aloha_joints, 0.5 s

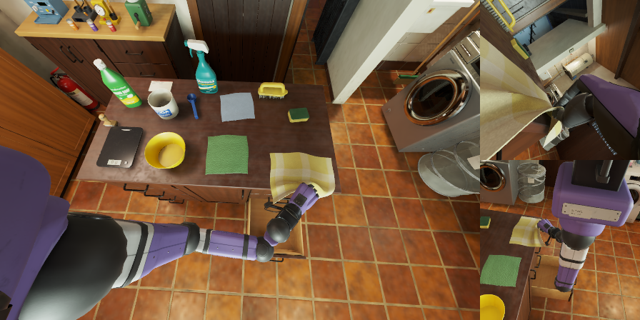R joints 4 -2 100 -53 -18 -10, 469 202 640, 56 36 -74, 35 71 61, 0, tips 15 42 123, 18 52 120, 4 48 123, -13 48 120, -28 49 106. Torso joints 422. Base. Camera 197 56 1308, -2 36 -93, 100 6 0
[0.074, -0.040, 1.753, -0.927, -0.314, -0.169, 0.00, 0.015, 0.042, 0.123, 0.018, 0.052, 0.120, 0.004, 0.048, 0.123, -0.013, 0.048, 0.120, -0.028, 0.049, 0.106, 0.422, 0.000, 0.000, 0.000]

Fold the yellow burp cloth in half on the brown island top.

[-0.310, 0.037, 1.956, -0.529, -0.946, -0.433, 0.00, 0.019, 0.067, 0.110, 0.020, 0.039, 0.115, 0.004, 0.042, 0.120, -0.013, 0.048, 0.120, -0.028, 0.049, 0.106, 0.422, 0.000, 0.000, 0.000]
